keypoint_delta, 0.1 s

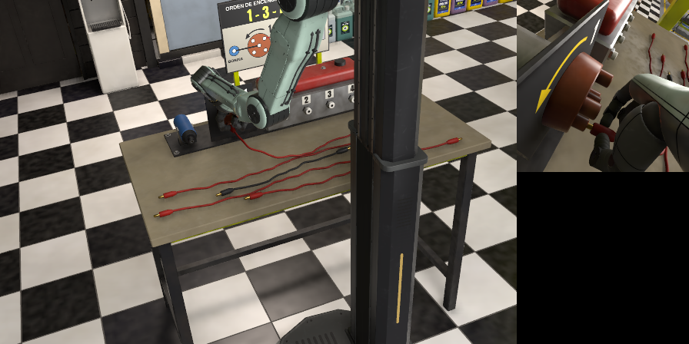R -181 997 1785, -21 97 10, 94 17 30, 3, tips 23 40 128, 25 69 131, 8 54 75, -14 52 67. Base. Camera 1074, -5 55 83, 100 9 0

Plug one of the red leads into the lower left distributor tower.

R492499510506501502497499499t503512495i502487493m500500500r500500500 B500500500
